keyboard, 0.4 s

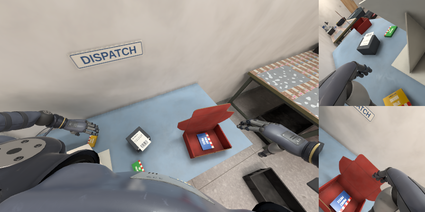R 357 416 131, -7 98 20, -40 -21 89, 96, tips 15 -12 123, 21 106 124, 4 107 125, -12 107 122, -28 104 102. L -449 642 236, 0 100 1, -100 0 -6, 96, tips 15 10 124, 21 -103 125, 4 -103 125, -12 -104 122, -28 -102 104. Base. Camera 1566, 0 82 57, 100 0 0

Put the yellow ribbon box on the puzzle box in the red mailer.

L> a17 f5 s8 e1
